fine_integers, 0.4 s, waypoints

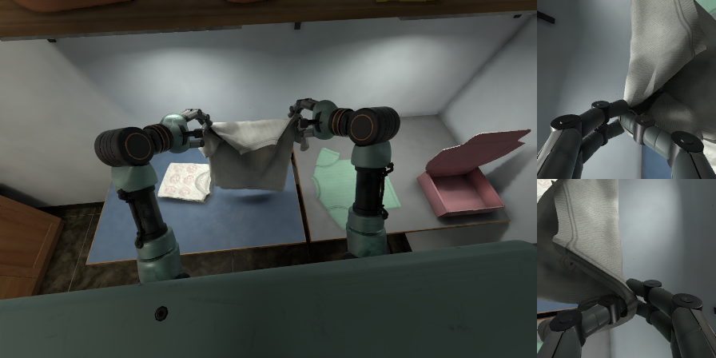R 547 -129 1202, 70 46 -54, 61 0 79, 0, tips 0 -2 141, 12 7 145, -12 8 145. L 548 121 1195, 71 -44 -55, -61 1 -79, 0, tips 0 3 142, 12 -6 145, -12 -7 145. Base. Camera 119 -7 1630, 49 -5 -87, -11 -99 0
54650,-12868,120244,15618,19758,13019,0,0,-238,14117,1151,652,14477,-1151,846,14518,54820,12130,119512,-15626,19757,-12733,0,0,313,14182,1152,-623,14459,-1152,-732,14461,0,0,0

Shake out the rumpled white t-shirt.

58734,-12304,121244,14802,19225,13535,0,0,1311,13215,1152,-768,13731,-1152,-791,13783,58904,12694,119512,-14916,19046,-12918,0,0,-1273,13253,1152,779,13759,-1151,849,13667,24,5,-6
